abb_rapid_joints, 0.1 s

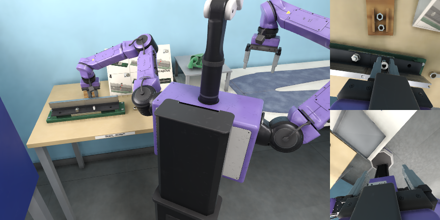R joints 158 38 69 106 101 126 -162, 336 -125 1168, 0 0 -100, 0 -100 0, 94. L joints 120 19 -81 101 98 -77 -59, 245 694 882, 17 12 -98, 58 -82 0, 22. Torso joints 653. Base. Camera -576 -134 1527, 75 35 -56, 42 -91 -1
T_ROB_R: MoveAbsJ [158.0,38.4,68.6,105.9,101.1,125.6,-161.7], vmax, fine, tool0;
T_ROB_R: g_MoveTo 94.0;
T_ROB_L: MoveAbsJ [120.5,18.5,-81.2,100.6,97.7,-77.4,-59.5], vmax, fine, tool0;
T_ROB_L: g_MoveTo 22.1;
Set_torso [652.9];
Set_base [0.0,0.0,0.0];

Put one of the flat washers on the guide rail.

T_ROB_R: MoveAbsJ [158.0,38.4,68.6,105.8,101.1,125.6,-161.7], vmax, fine, tool0;
T_ROB_L: MoveAbsJ [120.2,18.9,-80.8,100.0,97.7,-77.1,-59.2], vmax, fine, tool0;
T_ROB_L: g_MoveTo 0.0;
